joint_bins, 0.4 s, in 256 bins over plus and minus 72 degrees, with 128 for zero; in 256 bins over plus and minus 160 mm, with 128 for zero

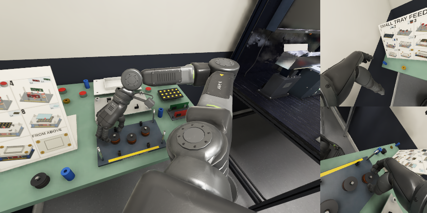R joints 73 96 -72 128 116 -55 -52, 322 -307 55, 5 0 -100, 29 96 1, 40, tips 15 20 124, 24 76 125, 6 74 125, -10 42 58, -22 41 52. L joints 119 36 -74 101 80 -99 63, 500 125 314, 0 0 -100, -100 0 0, 96, tips 15 12 123, 21 -106 124, 4 -106 125, -13 -107 122, -28 -104 102. Torso joints 216. Base. Head -67 40. Camera 84 -80 488, 22 -71 -67, -91 -39 11

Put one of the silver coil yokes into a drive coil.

147 123 135 120 128 111 154 128 128 125 128 128 130 128 128 129 128 128 127 131 129 126 130 128 128 128 128 128 128 128 255 128 128 128 128 128 128 128 128 128 128 128 128 128 128 128 128 128 128 128 128 128
